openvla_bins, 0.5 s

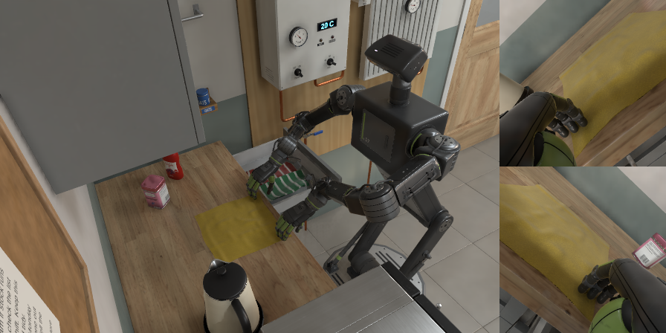R 49 112 1591, -10 85 52, -84 20 -50, 56, tips 15 11 125, 21 82 125, 4 82 125, -13 83 121, -27 84 110. L 143 236 1423, -12 82 56, 93 -10 35, 55, tips 15 -12 124, 21 -82 125, 4 -82 125, -13 -83 122, -28 -84 110. Base. Camera 2002, -9 -78 -62

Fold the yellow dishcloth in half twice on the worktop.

131 129 130 125 125 132 146 128 128 128 128 128 128 128 128 128 128 125 128 128 125 128 131 129 131 125 125 132 146 128 128 128 128 128 128 129 128 128 128 128 128 128 128 128 128 128 128
